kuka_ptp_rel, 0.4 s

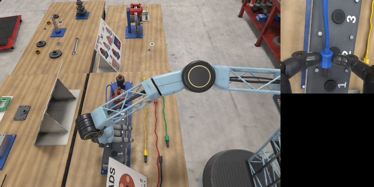R joints 8 85 48 41 113 -85 18, 935 18 968, -15 -32 -94, -97 -12 19, 17, tips 0 -23 158, 30 106 171, 0 17 159, -30 106 171. Torso joints 710. Camera 721 516 1928, 6 -64 -77, -100 -6 -3

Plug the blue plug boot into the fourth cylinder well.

PTP_REL {A1 1.52, A2 -2.80, A3 -1.09, A4 6.74, A5 -2.27, A6 3.46, A7 3.42}
GRIP(1.7)
SET_index({index_x 0.0, index_y -9.6, index_z 4.8})
SET_ring({ring_x 0.0, ring_y -6.5, ring_z 2.6})
